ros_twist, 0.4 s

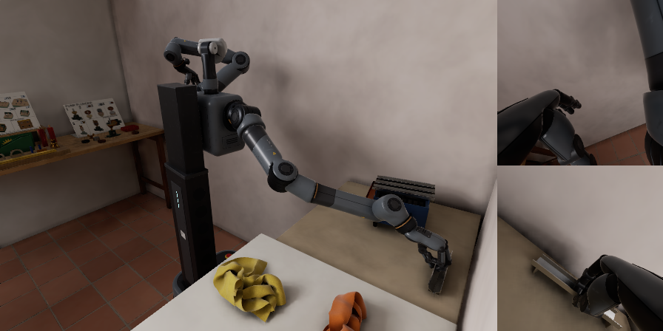R 265 -895 790, 7 -25 -96, 20 -94 26, 0, tips 17 40 123, 24 55 124, 6 56 124, -13 40 65. L 142 355 1238, 0 1 -100, -92 -38 0, 96, tips 17 13 122, 29 -106 123, 6 -107 125, -18 -107 121. Base. Camera -605 -1108 1424, 56 74 -37, 79 -62 -4

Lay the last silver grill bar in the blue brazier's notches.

right_twist: {linear: {x: -0.001, y: 0.002, z: 0.029}, angular: {x: 0.00, y: 0.00, z: 0.00}}
right_gripper: {position: 0.000}
right_thumb: {thumb_x: 0.004, thumb_y: 0.019, thumb_z: -0.013}
right_index: {index_x: 0.000, index_y: -0.011, index_z: -0.007}
right_middle: {middle_x: 0.000, middle_y: -0.012, middle_z: -0.008}
right_ring: {ring_x: 0.000, ring_y: 0.000, ring_z: -0.006}
left_twist: {linear: {x: 0.000, y: 0.000, z: 0.000}, angular: {x: 0.00, y: 0.00, z: 0.00}}
left_gripper: {position: 0.096}
left_thumb: {thumb_x: 0.000, thumb_y: 0.000, thumb_z: 0.000}
left_index: {index_x: 0.000, index_y: 0.000, index_z: 0.000}
left_middle: {middle_x: 0.000, middle_y: 0.000, middle_z: 0.000}
left_ring: {ring_x: 0.000, ring_y: 0.000, ring_z: 0.000}
cmd_vel: {linear: {x: 0.000, y: 0.000}, angular: {z: 0.000}}
